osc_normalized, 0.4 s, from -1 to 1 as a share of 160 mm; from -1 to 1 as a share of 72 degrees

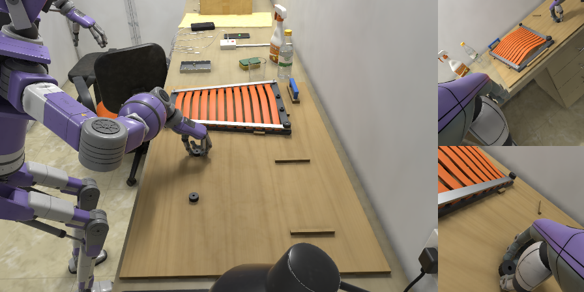R 491 -283 798, 0 0 -100, 90 -44 0, 21, tips 15 29 125, 24 64 126, 6 65 126, -10 40 66. L 297 362 984, 0 1 -100, -83 56 0, 96, tips 15 12 123, 21 -106 124, 4 -106 125, -13 -107 122. Base. Camera 192 -1105 1479, 33 72 -61, 90 -44 -3

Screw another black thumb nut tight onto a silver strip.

[0.001, 0.000, 0.017, 0.000, 0.000, 0.000, 0.93, 0.012, 0.125, -0.044, -0.007, -0.043, -0.019, -0.003, -0.042, -0.024, 0.000, -0.003, -0.017, 0.000, 0.000, 0.000, 0.000, 0.000, 0.000, -1.00, 0.000, 0.000, 0.000, 0.000, 0.000, 0.000, 0.000, 0.000, 0.000, 0.000, 0.000, 0.000, 0.000, 0.000, 0.000]
